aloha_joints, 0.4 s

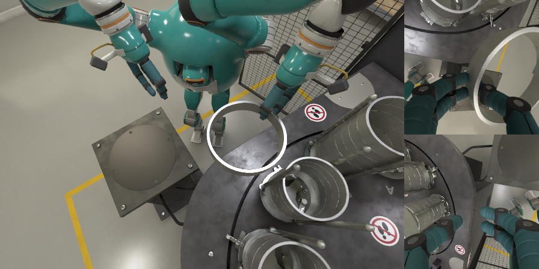R joints 150 53 -76 85 -55 90 18, 430 11 486, 22 31 -92, -52 -76 -38, 24, tips 0 -21 145, 12 20 147, -12 20 147. L joints 163 -1 99 95 -112 -112 91, 439 268 485, 32 -20 -93, 80 -47 38, 2, tips 0 8 145, 12 -10 146, -12 -10 146. Torso joints 430. Camera 668 199 853, -37 -15 -92, -23 97 -6
[2.849, -0.017, 1.731, 1.653, -1.947, -1.963, 1.585, 0.01, 0.000, 0.008, 0.145, 0.012, -0.010, 0.146, -0.012, -0.010, 0.146, 2.621, 0.926, -1.335, 1.487, -0.958, 1.564, 0.308, 0.19, 0.000, -0.021, 0.145, 0.012, 0.020, 0.147, -0.012, 0.020, 0.147, 0.430]

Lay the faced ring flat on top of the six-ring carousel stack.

[2.812, -0.004, 1.636, 1.638, -1.940, -1.931, 1.824, 0.00, 0.000, -0.015, 0.131, 0.012, 0.009, 0.137, -0.012, 0.009, 0.137, 2.607, 1.025, -1.315, 1.561, -0.942, 1.594, 0.295, 0.19, 0.000, -0.021, 0.145, 0.012, 0.020, 0.146, -0.012, 0.020, 0.147, 0.430]
